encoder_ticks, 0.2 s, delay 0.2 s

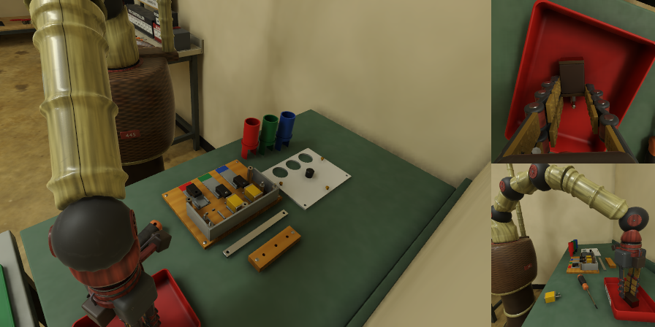R joints 4 59 20 48 0 53 49, 811 -51 37, 0 0 -100, -80 -60 0, 29. Torso joints 300. Base. Camera 1033 9 581, -68 36 -64, 40 91 9
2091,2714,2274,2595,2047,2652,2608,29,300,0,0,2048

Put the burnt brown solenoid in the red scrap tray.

2091,2715,2275,2595,2047,2651,2608,45,300,0,0,2048
